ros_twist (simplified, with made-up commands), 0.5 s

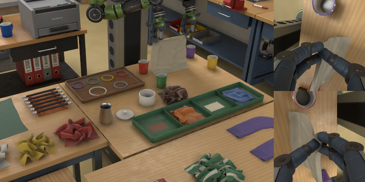R 236 -22 192, -25 0 -97, -97 1 25, 0, tips 0 -8 145, 12 5 147, -12 4 146. L 239 195 192, -25 0 -97, 96 11 -24, 0, tips 0 8 144, 12 -2 145, -12 -3 146. Base. Camera 1860 -1159 1003, -73 46 -50, 52 85 1

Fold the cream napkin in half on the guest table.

right_twist: {linear: {x: 0.001, y: 0.001, z: 0.084}, angular: {x: 0.00, y: 0.00, z: 0.00}}
right_gripper: {position: 0.000}
right_thumb: {thumb_x: 0.000, thumb_y: 0.000, thumb_z: 0.000}
right_index: {index_x: 0.000, index_y: 0.000, index_z: 0.000}
right_middle: {middle_x: 0.000, middle_y: 0.000, middle_z: 0.000}
left_twist: {linear: {x: 0.001, y: 0.000, z: 0.085}, angular: {x: 0.00, y: 0.00, z: 0.00}}
left_gripper: {position: 0.000}
left_thumb: {thumb_x: 0.000, thumb_y: 0.000, thumb_z: 0.000}
left_index: {index_x: 0.000, index_y: 0.000, index_z: 0.000}
left_middle: {middle_x: 0.000, middle_y: 0.000, middle_z: 0.000}
cmd_vel: {linear: {x: 0.000, y: 0.000}, angular: {z: 0.000}}
